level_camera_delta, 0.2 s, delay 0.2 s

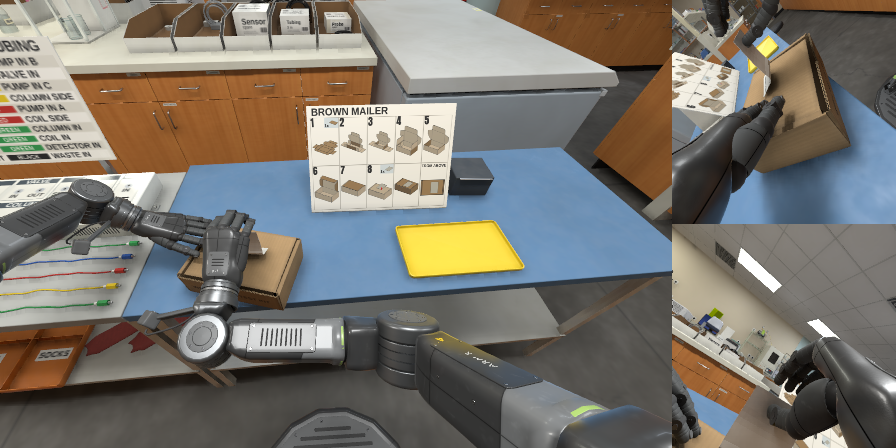R -209 423 368, -1 47 88, 0 -88 47, 23, tips 15 27 124, 22 65 126, 4 65 125, -13 65 122, -27 67 109. L -364 554 402, 17 99 2, -98 17 -7, 30, tips 55 -104 75, 27 -144 97, 4 -154 102, -18 -145 98, -40 -123 85. Base. Head -3 46. Camera 1398, 0 74 67, 100 0 0

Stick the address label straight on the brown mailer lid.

R499506500500500500501t499500501i500501501m500499500r500500500l500500500 L497504511499499503485t500500500i500500500m498510510r500500500l500500500 B500500500 E499500
